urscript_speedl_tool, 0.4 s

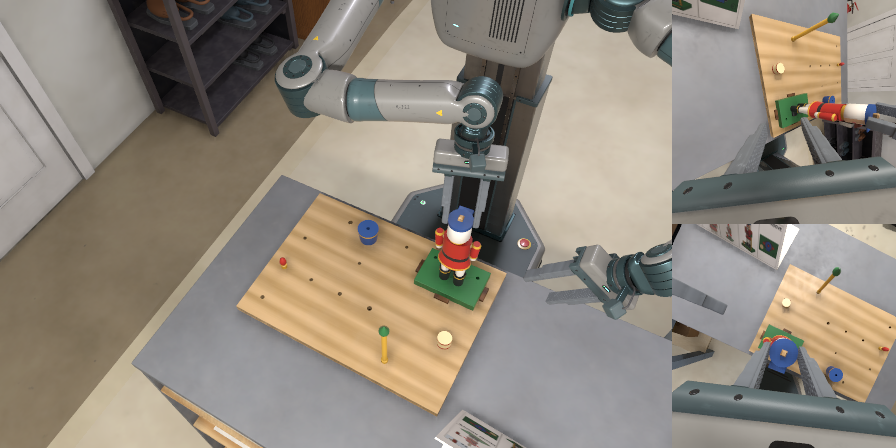R 176 973 683, -5 97 -23, -97 1 23, 49. L 328 1058 567, -55 77 33, -66 -64 39, 61. Base. Camera 2101, -6 82 57, 100 7 0

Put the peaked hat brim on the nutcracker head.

speedl(in_tool([0.000, 0.000, 0.000, -0.02, 0.00, -0.01]), a=5) # right
rq_move(112) # right
speedl(in_tool([0.000, 0.000, 0.000, 0.00, 0.00, 0.00]), a=5) # left
rq_move(134) # left
set_base([0.000, 0.000, 0.000])
